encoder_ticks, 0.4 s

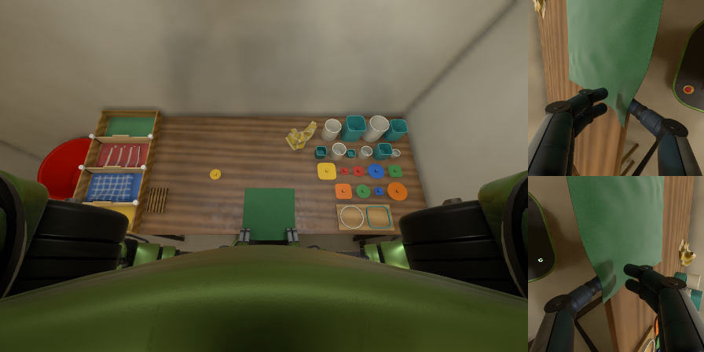R joints -94 -37 99 -6 -59 96, 182 -111 26, 71 7 -70, 71 -3 71, 21, tips 0 -19 146, 12 19 147, -12 19 147. L joints -92 -32 97 -5 -62 93, 182 74 26, 70 -7 -71, -71 -2 -70, 21, tips 0 19 145, 12 -19 147, -12 -19 147. Torso joints 806. Base. Head 0 69. Camera 87 0 986, 36 0 -93, 0 -100 0
981,1632,3175,1977,1379,3135,21,0,-19,146,12,19,147,-12,19,147,997,1686,3156,1986,1341,3108,21,0,19,145,12,-19,147,-12,-19,147,806,0,0,2048,2048,2831

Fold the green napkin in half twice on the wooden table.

953,1637,3163,1975,1383,3164,7,0,-11,146,12,11,147,-12,12,147,978,1690,3145,1985,1346,3128,6,0,11,145,12,-10,147,-12,-11,147,806,0,0,2048,2048,2830
